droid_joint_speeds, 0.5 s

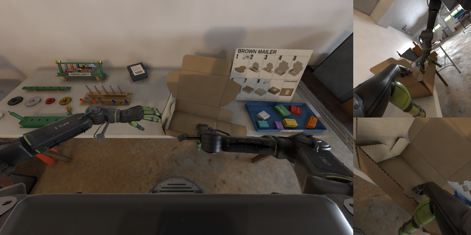R joints 46 40 -86 129 12 -92 90, 363 -110 722, 0 0 -100, 100 -9 0, 96, tips 15 -13 123, 21 105 124, 4 106 125, -13 107 122, -28 103 103. L joints 40 62 -63 105 -36 41 89, 394 125 811, 9 -59 -80, -11 79 -60, 96, tips 15 12 123, 23 -104 125, 3 -107 125, -12 -107 121, -28 -105 102. Torso joints 340. Base. Head 0 55. Camera 92 2 1298, 57 0 -82, 0 -100 0

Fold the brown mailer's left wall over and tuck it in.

[0.00, 0.00, 0.00, 0.00, 0.00, 0.00, 0.00, 0.08, 0.000, 0.000, 0.000, 0.000, 0.000, 0.000, 0.000, 0.000, 0.000, 0.000, 0.000, 0.000, 0.000, 0.000, 0.000, 0.01, -0.01, 0.00, 0.00, 0.00, 0.00, 0.01, 0.00, 0.000, 0.000, 0.000, -0.003, -0.004, -0.002, 0.002, 0.001, 0.001, 0.000, 0.000, 0.000, 0.000, 0.000, 0.000, 0.000, 0.000, 0.000, 0.000, 0.00, 0.00]
